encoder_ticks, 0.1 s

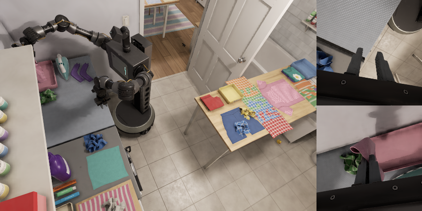R joints 132 29 -137 61 -71 25 -39, 680 -455 1152, 36 -16 -92, -40 -92 0, 3. L joints 124 25 -113 123 -67 22 92, 437 174 1003, 0 0 -100, -100 8 0, 28. Torso joints 681. Base. Camera 775 970 2238, -45 -34 -83, -71 70 9
3551,2381,488,2744,1242,2333,1603,3,3463,2336,764,3453,1285,2293,3091,28,681,0,0,2048

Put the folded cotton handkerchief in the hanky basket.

3536,2402,502,2781,1257,2299,1627,2,3463,2336,764,3453,1285,2293,3091,28,681,0,0,2048
